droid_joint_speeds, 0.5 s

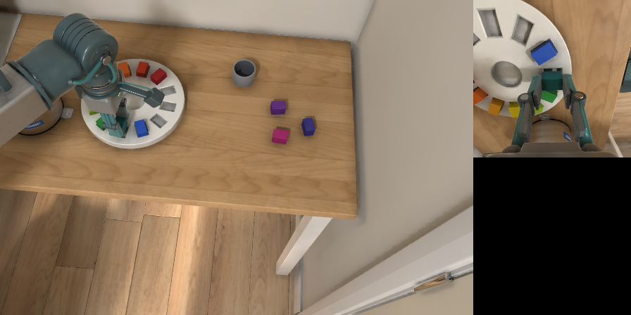R joints 36 89 109 116 0 -89 61, 601 -408 54, 0 0 -100, -99 12 0, 29. Torso joints 605. Base. Camera 185 -641 801, 43 -1 -90, 7 -100 4

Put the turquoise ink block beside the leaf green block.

[0.00, -0.03, 0.000, 0.000, 0.00, 0.03, 0.00, 0.79, 0.000, 0.000, 0.000, 0.000]
